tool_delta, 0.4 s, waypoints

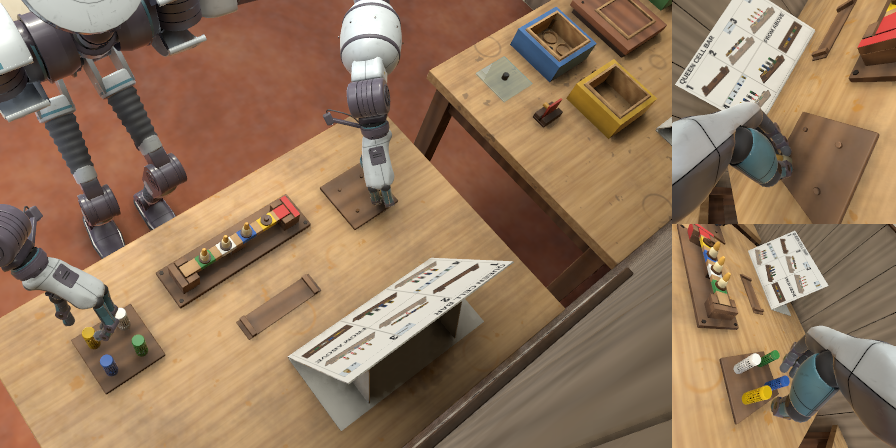R -307 1316 438, -1 95 -32, 97 -7 -23, 47, tips 21 24 153, 29 91 155, 6 92 154. L 299 1415 833, 27 96 3, -19 2 98, 8, tips 21 -45 153, 30 -74 154, 6 -74 154. Base. Camera 1449, 12 88 46, 99 -14 0

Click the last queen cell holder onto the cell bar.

R500500499500500500501t500500500i500501500 L499500498500500500492t501491497i500505498m501504498 B501500500
